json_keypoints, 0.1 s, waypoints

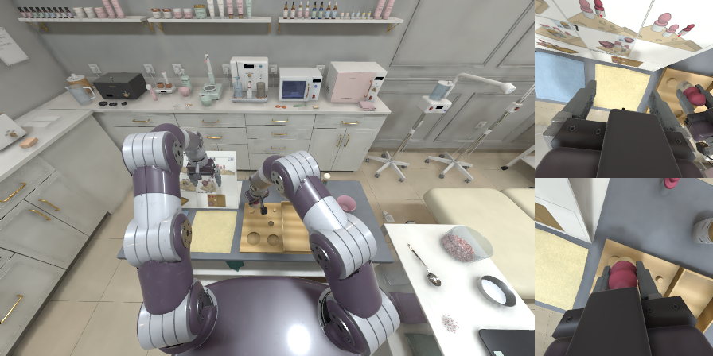R 503 59 96, 25 12 -96, 50 -87 2, 43. L 529 265 204, 0 0 -100, 0 -100 0, 94. Base. Head 0 48. Camera 22 2 803, 67 0 -75, 0 -100 0
{"right": {"points": [473.0, 43.9, 210.8, 487.6, 85.9, 95.0, 518.8, 31.4, 96.2]}, "left": {"points": [529.7, 265.5, 323.6, 529.5, 208.4, 203.7, 529.5, 322.4, 203.6]}, "base": [0.0, 0.0, 0.000], "head": [0.001, 0.839]}

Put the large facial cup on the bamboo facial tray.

{"right": {"points": [466.3, 66.5, 198.6, 481.9, 105.6, 83.2, 509.8, 60.7, 83.8]}, "left": {"points": [529.7, 265.2, 323.6, 529.5, 208.1, 203.6, 529.5, 322.1, 203.6]}, "base": [0.2, -0.4, 0.000], "head": [-0.007, 0.838]}
